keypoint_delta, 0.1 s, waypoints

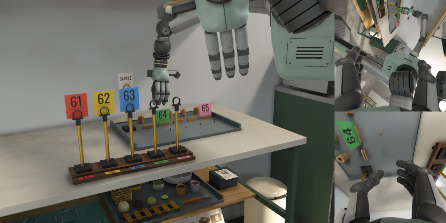R -55 360 1488, -13 99 -10, 42 -3 -91, 29, tips 0 -24 145, 23 22 147, 0 23 146, -23 23 146. L 100 32 635, 17 47 86, -9 -87 49, 126, tips 0 76 145, 23 -74 147, 0 -74 147, -23 -74 147. Base. Camera 527, -1 27 96, 100 3 0

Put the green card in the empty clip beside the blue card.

R512524567503503490506496482t500500500i500500500m500500500r500500500 L500498501500504499500502496i500500500m500500500r500500500 B500500500
